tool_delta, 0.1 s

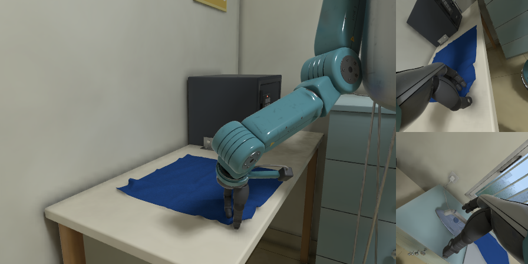R 677 -184 947, 0 100 0, 51 0 86, 96, tips 15 -12 123, 21 106 124, 4 106 125. L 79 326 568, 0 100 1, 3 1 -100, 27, tips 15 -26 124, 21 -67 125, 4 -68 125. Camera 1091, 0 23 97, 100 1 0

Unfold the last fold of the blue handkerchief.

R500500500 L500500501501500500501t500500500i500500499m500500500
